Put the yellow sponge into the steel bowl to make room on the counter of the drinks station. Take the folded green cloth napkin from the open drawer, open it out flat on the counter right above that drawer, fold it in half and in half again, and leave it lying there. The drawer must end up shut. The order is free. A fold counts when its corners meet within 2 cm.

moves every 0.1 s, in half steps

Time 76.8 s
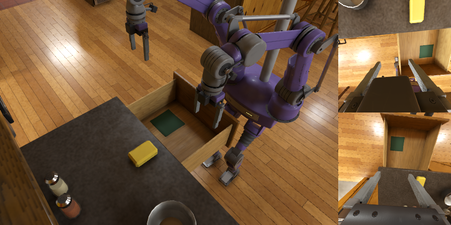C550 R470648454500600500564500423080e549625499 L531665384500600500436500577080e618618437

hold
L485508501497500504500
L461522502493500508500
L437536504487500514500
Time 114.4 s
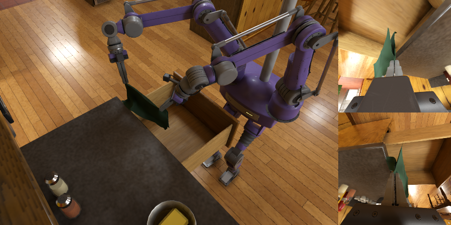C550 R447699463522587456589501545001e536631509 L490700423447584512477499403002e620616443

R449568445 L451566444
R433542427 L436540425
R430524422 L433526422
R432520425497500504500 L433522424
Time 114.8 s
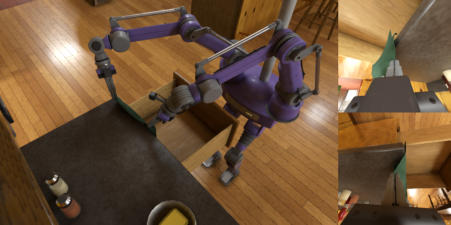C550 R433708447522588458589499546001e522647503 L477709408447584513476500403002e604624436

R433522424490500516500 L433522424
R430526422482500530500 L430522422
R434524426478502536500 L437522427
R441520434479502533500 L443522435
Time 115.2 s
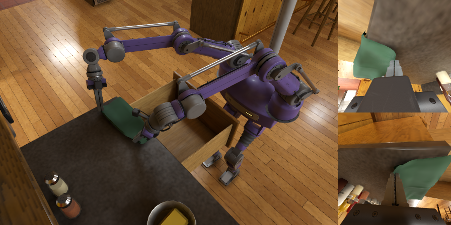C550 R419713432505585447586523545001e515661498 L462714391448584513476500403002e589639427

R447518442482500530500 L450520443
R450520447483500529500 L452520446
R455518453484500526500 L454518452
R464514460484500522500 L463514459
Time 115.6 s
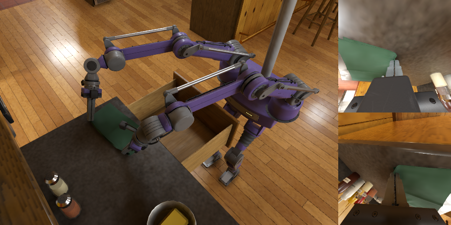C550 R409717421489578438580544541001e514665495 L452718380448584513476500403002e578656420

R475510474490500514500 L477510474
hold
hold
hold
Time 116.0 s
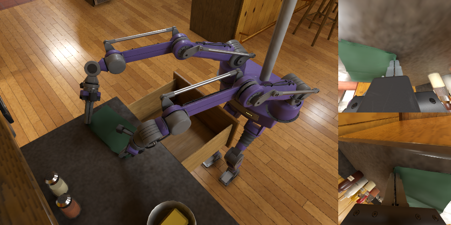C550 R407718419485575435578549540001e513667494 L450718378447584513476500403002e575664418

L500500500
hold
R500500500501492506500 L500500500498512505500
R499500498500482513500 L499500498495526512500
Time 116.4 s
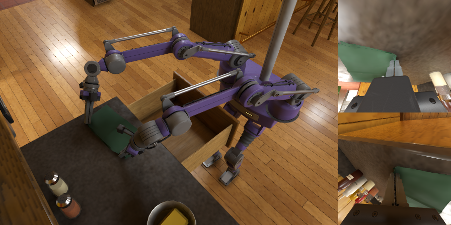C550 R407718418486575435574551543001e513667494 L450718378446583515470498404002e575664418

R499500498500478518500 L499498498492532515500
R499500498501478520500 L499500498490534514500
R497498499503480519500 L499498498490534514500
R497498499505482518500 L499500498490532514500
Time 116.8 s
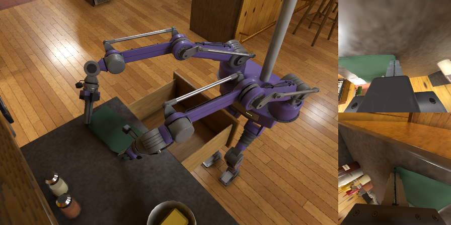C550 R406718418486574434559560554001e513668495 L450718378441578523449487415002e576665416

R499500498506482520500 L499500498488532515500
R499500498507484519500 L499500498486532516500
R500498500509486518500 L499498498484532517500
R499498498511486517500 L499500498482530518500
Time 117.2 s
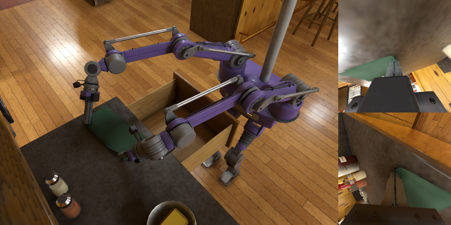C550 R406717418483576437543563564001e514666494 L449718378438573530433471432002e577667413

R495500494506490515500 L495500494486522516500
R489500488500496513500 L489500488490510514500
R490500489497498508500 L490500489493504508500
hold
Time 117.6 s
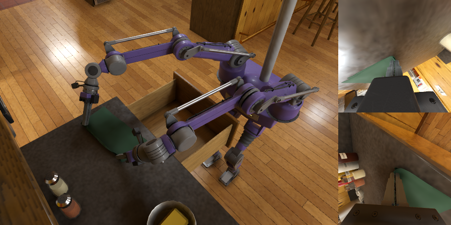C550 R405718416480575437536566567001e514666493 L448718376435570530431461440002e577668412

L500500500498500501500
hold
hold
R500496500500500500511 L499498498500500500510
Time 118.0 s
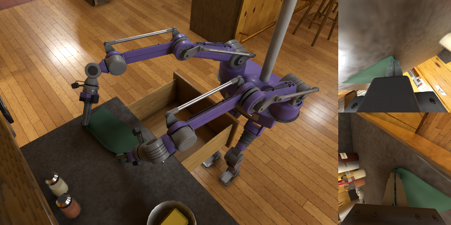C550 R405717416480575437536566566001e514666493 L448718376434569529431460440002e577667413

R500492500500500500521 L500496500500500500517
R501484502 L500496500
R503476505502500504500 L500494500500500500513
R505478506514502509500 L501486502
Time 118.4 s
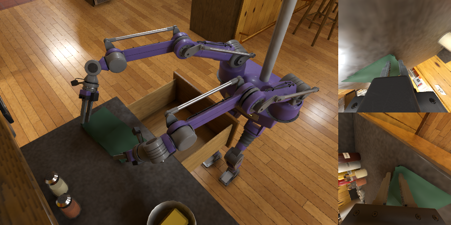C550 R405714417478575438535565567022e515665493 L448717376434569529431460440023e577668413

R510484506528506515500 L504480503502500499500
R509492504540508520500 L507480505505496497500
R507498505544508524500 L509482509511490494500
R505500506545508526500 L507490510517484489500
